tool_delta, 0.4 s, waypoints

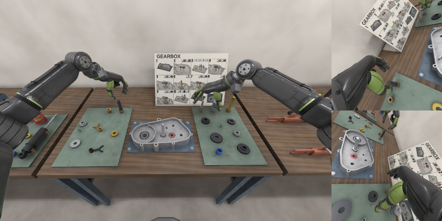R 195 412 478, 0 100 0, -87 0 49, 96, tips 15 -12 123, 21 106 124, 4 106 125, -13 107 122, -28 104 102. L -230 391 535, 1 100 0, -61 0 -79, 46, tips 15 -17 124, 24 -77 125, 6 -77 125, -10 -40 66, -22 -39 59. Base. Head 0 43. Camera 534, 0 68 73, 100 0 0

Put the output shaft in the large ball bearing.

R500499500t500500500 L475500545500499501501t500500500i500501500m500501500r500500500l500500500 B500501500 E501500
